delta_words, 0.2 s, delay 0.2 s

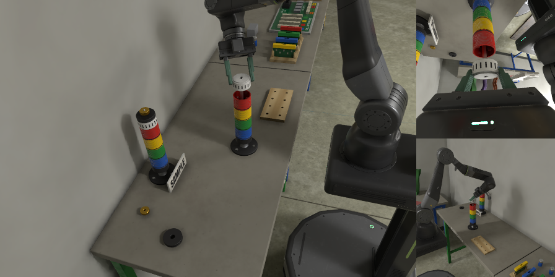R 41 616 908, 8 72 -69, 99 0 12, 57. Base. Camera 911, -7 69 72, 99 10 0

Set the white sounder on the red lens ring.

R down 5 near 1 close 10 B500500500
